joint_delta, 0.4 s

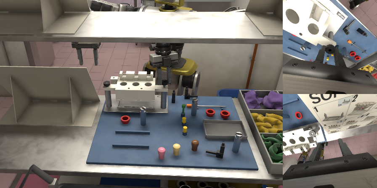R joints 119 37 -109 84 -67 92 24, 490 -201 1112, 1 0 -100, 34 -94 0, 54. L joints 116 31 -108 113 -80 84 -62, 404 115 1041, 15 12 -98, -64 76 0, 29. Torso joints 431. Base. Camera 1380 448 1637, -77 -35 -54, -40 91 -2

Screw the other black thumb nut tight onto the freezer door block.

R501501500501500500500500 L496500497503497495503494 B500500500
